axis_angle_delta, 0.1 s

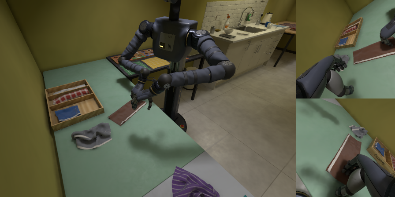R 389 -39 18, -5 2 -100, 100 2 -5, 43, tips 15 -2 125, 21 55 126, 4 56 125, -12 57 122, -28 74 109. L 579 155 183, 9 -3 -100, -45 89 -6, 60, tips 15 -9 124, 21 -84 125, 4 -85 125, -12 -85 122, -27 -87 109. Base. Camera 1059 566 732, -63 -48 -61, -62 78 2

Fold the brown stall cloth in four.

right position: 0.0 0.0 -0.2; rotation: -0.04 0.02 -1.00 0.5; gripper: 4.3; thumb: 0.0 0.0 0.0; index: 0.0 0.0 0.0; middle: 0.0 0.0 0.0; ring: 0.0 0.0 0.0; little: 0.0 0.0 0.0
left position: 0.0 0.0 0.0; gripper: 6.0; thumb: 0.0 0.0 0.0; index: 0.0 0.1 0.0; middle: 0.0 0.0 0.0; ring: 0.0 0.0 0.0; little: 0.0 -0.1 0.0
base: 0.0 0.0 0.0
